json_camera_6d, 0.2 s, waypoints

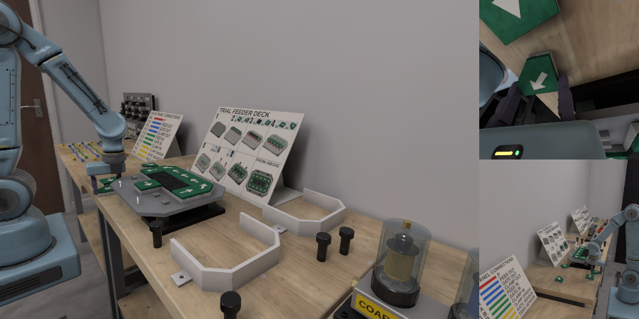R -392 90 792, -3 97 25, 87 -9 48, 55. Base. Camera 315, 2 -97 -26
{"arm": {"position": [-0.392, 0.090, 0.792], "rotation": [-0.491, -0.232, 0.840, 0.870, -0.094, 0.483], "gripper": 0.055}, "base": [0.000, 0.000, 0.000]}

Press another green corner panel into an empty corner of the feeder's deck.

{"arm": {"position": [-0.393, 0.090, 0.792], "rotation": [-0.490, -0.232, 0.840, 0.871, -0.094, 0.482], "gripper": 0.015}, "base": [0.000, 0.000, 0.000]}
